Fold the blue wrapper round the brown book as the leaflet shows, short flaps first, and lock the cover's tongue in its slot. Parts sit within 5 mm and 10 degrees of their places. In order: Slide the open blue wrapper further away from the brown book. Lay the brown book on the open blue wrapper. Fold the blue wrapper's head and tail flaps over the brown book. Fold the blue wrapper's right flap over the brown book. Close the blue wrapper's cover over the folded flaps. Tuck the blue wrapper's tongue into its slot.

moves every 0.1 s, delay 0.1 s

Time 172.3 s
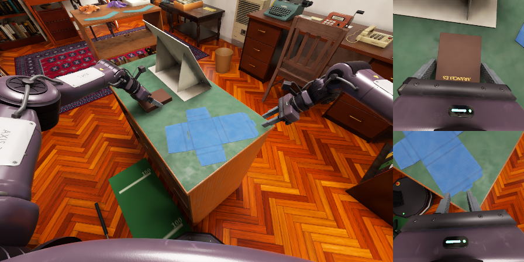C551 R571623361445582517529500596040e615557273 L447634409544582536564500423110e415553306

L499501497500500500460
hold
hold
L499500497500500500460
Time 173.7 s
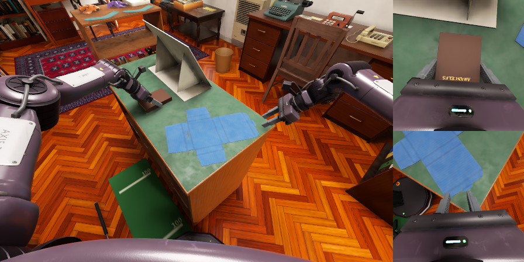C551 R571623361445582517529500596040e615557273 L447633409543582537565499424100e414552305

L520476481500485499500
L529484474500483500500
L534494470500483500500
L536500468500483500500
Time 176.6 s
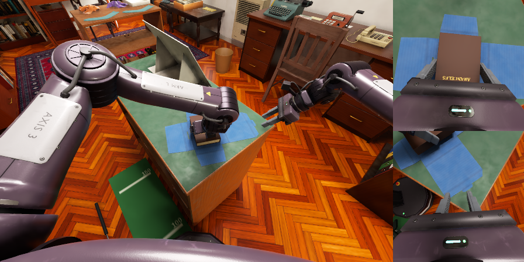C551 R570623361445582517529500596040e614557273 L508631358487582556597500523100e451539310

L498509500
L498508500
L498505499500500500514
hold
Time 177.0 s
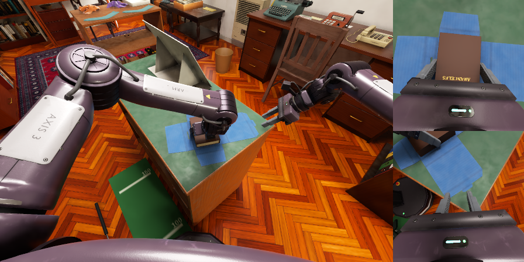C551 R570623361445582517529500596040e614557273 L508634358487582556597500523100e451541310

L499501498
hold
hold
hold
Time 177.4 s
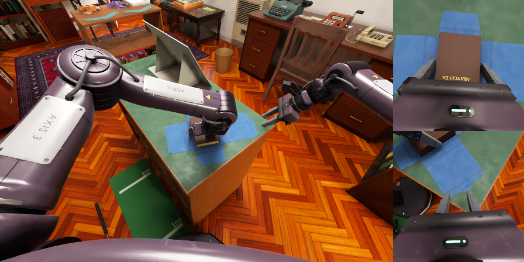C551 R570623361445582517529500596040e614557273 L508634358487582556597500523110e451541310

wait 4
L498499499
L498492499
L499483497
L501473489e511476494
L503468482e517463489
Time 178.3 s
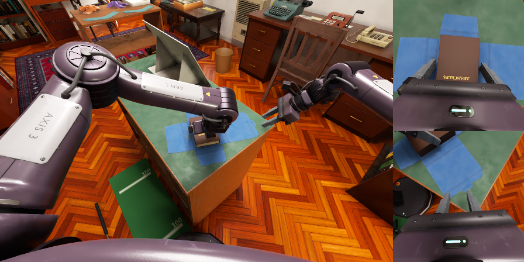C551 R570623361445582517529500596040e614557273 L508629357487582556597500523110e451535309

L503476480e518469489
L502488482e517481491
L500496490e513492495
L499499496
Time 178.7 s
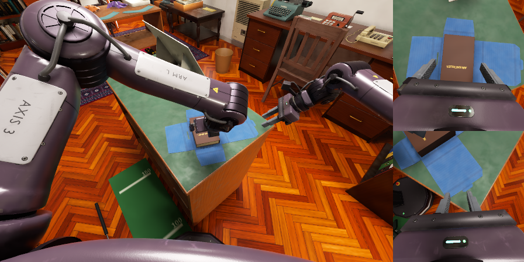C551 R570623361445582517529500596040e614557274 L510620350487582556597500522110e455524306

hold
hold
B500500501
B501496507
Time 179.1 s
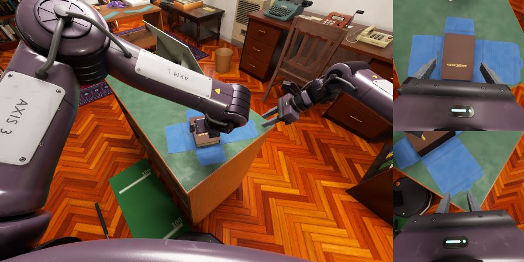C551 R570623361445582517529500596040e614557274 L510620350487582556597500523110e455524305

B502488519
B504479532
B505471544
B507465554
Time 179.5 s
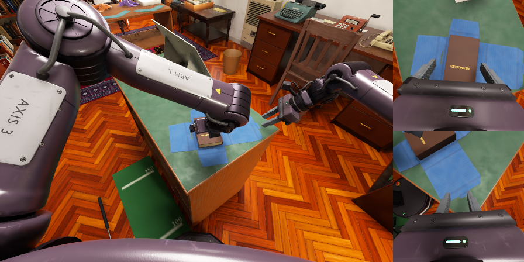C551 R571623361445582517529500596040e615557274 L511620350487582556597500523110e456524306

B509460562
B510456568
B510455572
B510454573
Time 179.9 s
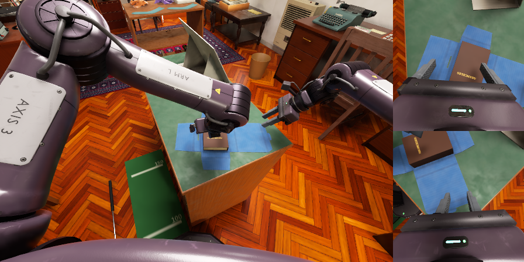C551 R570624361445582517529500596040e613557270 L510620350487582556597500523110e455524307

B510455570
B509458566
B508462560
B507467552
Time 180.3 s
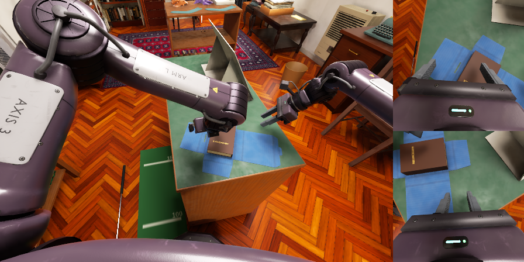C551 R568624363445582517529500596040e611557277 L508620352487582556597500523110e451524308

B505474542
R499499497 B503482529
B502490516
hold
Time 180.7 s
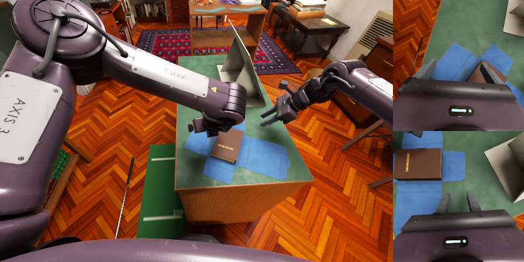C551 R568623363445582517529500596040e611556277 L508619351487582556597500523110e451524307

hold
hold
hold
hold
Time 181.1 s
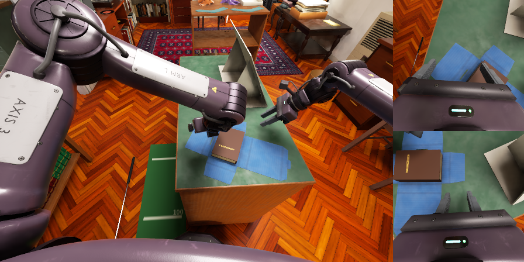C551 R569623363445582517529500596040e612556277 L509619351487582556597500523110e452524307

hold
hold
hold
L499501496500504500460
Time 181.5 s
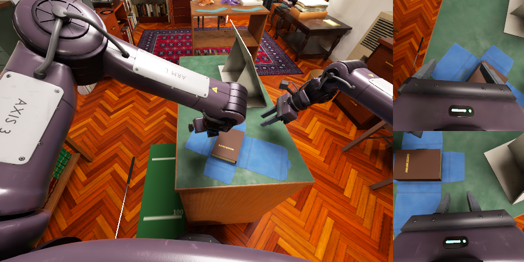C551 R569623363445582517529500596040e612557277 L509620351487582556597500523110e452524307

L500502493500509500460
R499500498 L501502490500512500460
L501502488500515499500
L502503487500517499500
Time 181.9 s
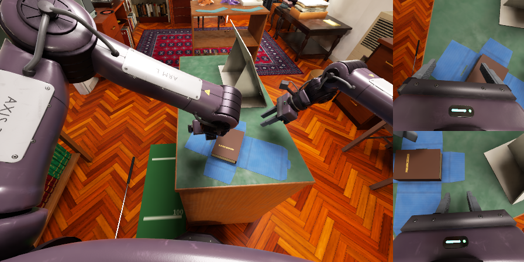C551 R569623363445582517529500596040e612557277 L510620348495582557600500508106e449523307

L502504486500518500460
L502504486500519500460
L502503486500519499460
L502503485499518499460e492496498
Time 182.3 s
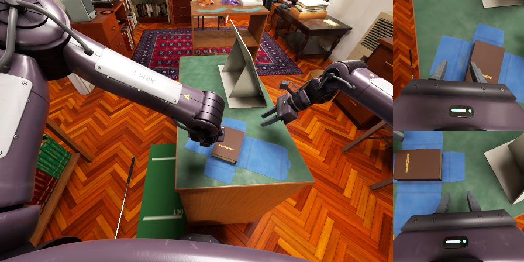C551 R569623363445582517529500596040e612556277 L511622342514582556597499476041e438521307

L502504485499518500460e493498499
L502503485500519500500e492501500
L502504485500519499500e492501499
L501503485500518499500
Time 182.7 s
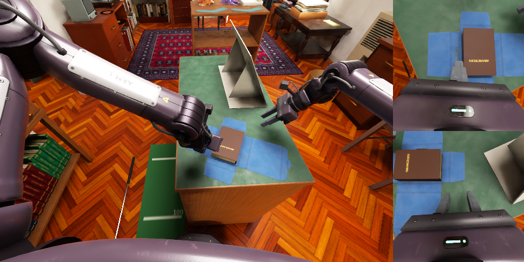C551 R569623363445582517529500596040e612557277 L513623336527582550588499453000e432521306

L501504484500518500500
L501504484500519500500
R498500499 L501504484499519499500
R497501501 L501503484499519499500
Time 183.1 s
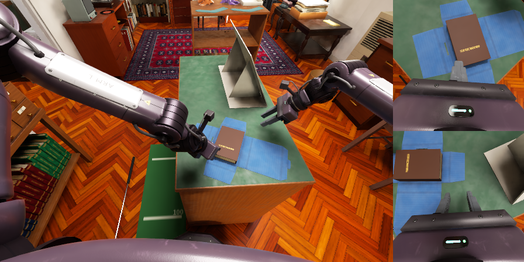C551 R569623363445582517529500596040e612556277 L514624329541582540571499430000e424521304

R495501503 L501503484500518500500e492512503
R491502506500501500500 L501504484500518500500e494513504
R487504510501502500500 L500504484500519500500e498508503
R484505514501502499500 L500504484500519500500e497513504
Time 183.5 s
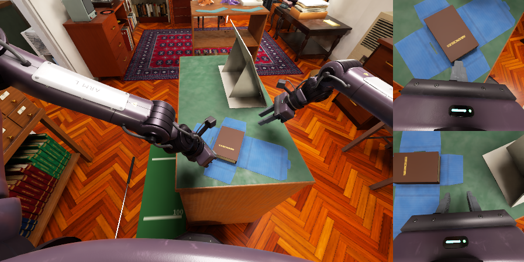C551 R567624366445582517530500595040e610557279 L516625322550582527549498413000e416525304

R481505517500503499500 L500504483499518499500e498514504
R479505520501503500500 L500504484499518499500
R479506520501503500500 L500503484500519500500e504506504
R480506520501503499500 L500503483500519500500e504511505
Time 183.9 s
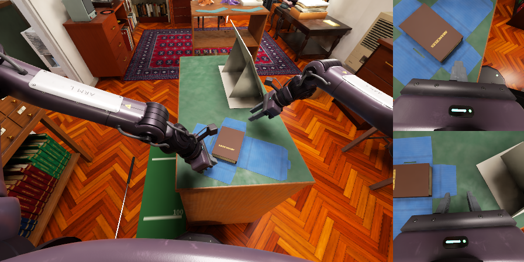C551 R558627375446582521534499594040e602558287 L517627314556582508518498402000e411530303

R479505520501503499500 L499504483500518500500
R479505518 L499503484500518499500
R481506516501502500500 L499504483500519500500
R486508511501502500500 L499504483500519500500
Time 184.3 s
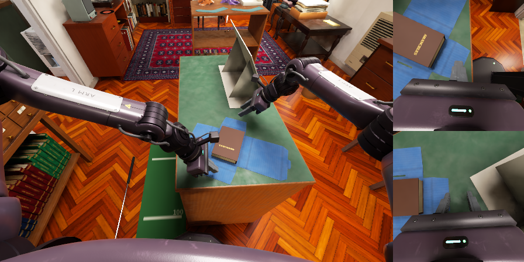C551 R549629384447582523537498593040e591559294 L517628307557582492489498401000e411532303

R492512504 L499504483499518500500
R496512500 L499505484499517500500
R497510498 L499508486500515500500
R498507497 L499513492500509500500
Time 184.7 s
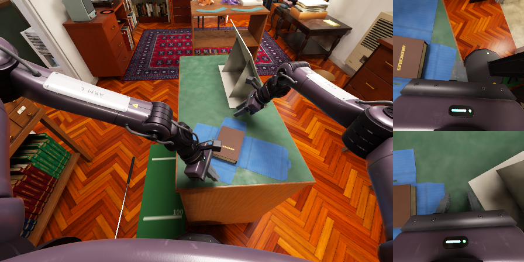C551 R547634386448582524538497592040e588561295 L517630300553582477464497407000e415532305

R499505498 L499516498
R499503498 L499513500
R498503498 L498508500
L498504499e508507504
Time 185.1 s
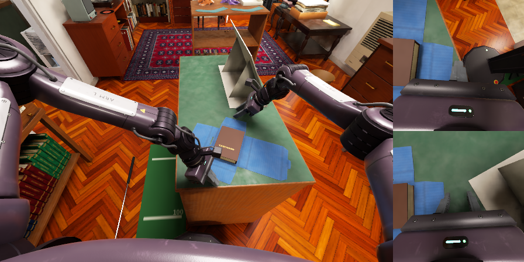C551 R547635386448582524538497592040e588562295 L517635300552582475461497408000e417534307

hold
hold
hold
R495502494 L500502502
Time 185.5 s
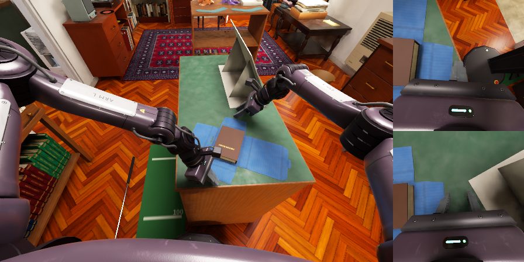C551 R547635386448582524538497592040e588562296 L518635300552582476461497408000e416535307

R493502491 L501502505500499500500
R494502492 L501502506
R496501495 L500501504
R497497497 L500497503
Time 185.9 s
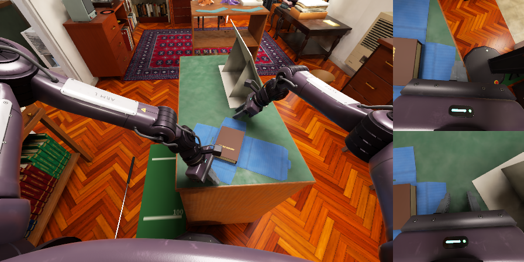C551 R546635384448582524538497592039e590562294 L518635301552582475462497408000e417535307

R497491497 L500491503
R497486495 L500486504
R496485493 L500485505
R496488492 L500487505
